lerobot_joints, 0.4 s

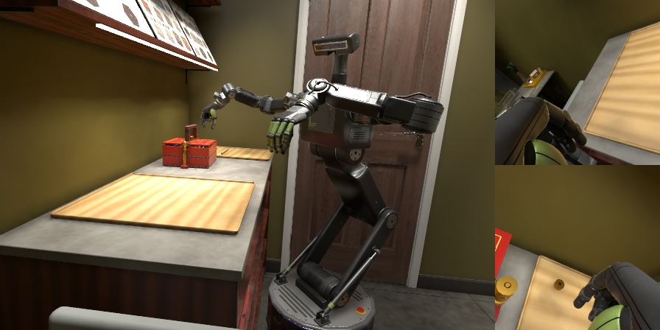R joints 135 96 -121 110 54 -87 65, 398 -562 1026, 4 -4 -100, 60 -80 5, 23, tips 15 21 124, 15 74 126, 7 43 74, -10 40 66, -21 39 59. L joints 88 67 -76 123 50 -82 68, 502 293 1048, 20 5 -98, -95 -22 -21, 24, tips 15 -27 124, 21 -66 125, 4 -67 126, -12 -66 122, -27 -69 109. Torso joints 405. Base. Camera 1006 1049 1196, -46 -86 -22, -89 46 4
{"right_j1.pos": 135.2, "right_j2.pos": 96.3, "right_j3.pos": -121.3, "right_j4.pos": 110.3, "right_j5.pos": 53.9, "right_j6.pos": -87.2, "right_j7.pos": 64.7, "right_grip.pos": 24, "right_thumb_x.pos": 15.1, "right_thumb_y.pos": 20.6, "right_thumb_z.pos": 124.3, "right_index_x.pos": 15.0, "right_index_y.pos": 73.6, "right_index_z.pos": 125.6, "right_middle_x.pos": 6.5, "right_middle_y.pos": 43.2, "right_middle_z.pos": 74.2, "right_ring_x.pos": -9.9, "right_ring_y.pos": 40.1, "right_ring_z.pos": 66.5, "right_little_x.pos": -21.5, "right_little_y.pos": 39.3, "right_little_z.pos": 59.4, "left_j1.pos": 87.7, "left_j2.pos": 66.9, "left_j3.pos": -75.9, "left_j4.pos": 122.6, "left_j5.pos": 50.1, "left_j6.pos": -82.0, "left_j7.pos": 68.4, "left_grip.pos": 25, "left_thumb_x.pos": 15.0, "left_thumb_y.pos": -27.0, "left_thumb_z.pos": 124.2, "left_index_x.pos": 21.0, "left_index_y.pos": -66.3, "left_index_z.pos": 125.3, "left_middle_x.pos": 3.6, "left_middle_y.pos": -66.5, "left_middle_z.pos": 125.6, "left_ring_x.pos": -12.2, "left_ring_y.pos": -66.3, "left_ring_z.pos": 121.6, "left_little_x.pos": -27.3, "left_little_y.pos": -68.7, "left_little_z.pos": 109.1, "t1.pos": 404.5, "forward.pos": 0.0, "left.pos": 0.0, "turn_left.pos": 0.0}

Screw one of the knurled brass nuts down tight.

{"right_j1.pos": 134.4, "right_j2.pos": 97.7, "right_j3.pos": -119.6, "right_j4.pos": 107.3, "right_j5.pos": 59.4, "right_j6.pos": -79.5, "right_j7.pos": 49.1, "right_grip.pos": 24, "right_thumb_x.pos": 14.7, "right_thumb_y.pos": 19.6, "right_thumb_z.pos": 124.8, "right_index_x.pos": 14.9, "right_index_y.pos": 73.6, "right_index_z.pos": 125.6, "right_middle_x.pos": 6.5, "right_middle_y.pos": 43.1, "right_middle_z.pos": 74.2, "right_ring_x.pos": -9.9, "right_ring_y.pos": 40.1, "right_ring_z.pos": 66.6, "right_little_x.pos": -21.3, "right_little_y.pos": 39.3, "right_little_z.pos": 59.3, "left_j1.pos": 87.7, "left_j2.pos": 66.9, "left_j3.pos": -75.9, "left_j4.pos": 122.6, "left_j5.pos": 50.1, "left_j6.pos": -82.0, "left_j7.pos": 68.4, "left_grip.pos": 26, "left_thumb_x.pos": 15.0, "left_thumb_y.pos": -26.7, "left_thumb_z.pos": 124.4, "left_index_x.pos": 21.0, "left_index_y.pos": -66.1, "left_index_z.pos": 125.3, "left_middle_x.pos": 3.6, "left_middle_y.pos": -66.5, "left_middle_z.pos": 125.6, "left_ring_x.pos": -12.2, "left_ring_y.pos": -66.5, "left_ring_z.pos": 121.7, "left_little_x.pos": -27.4, "left_little_y.pos": -68.8, "left_little_z.pos": 109.2, "t1.pos": 404.5, "forward.pos": 0.1, "left.pos": 0.0, "turn_left.pos": 0.0}
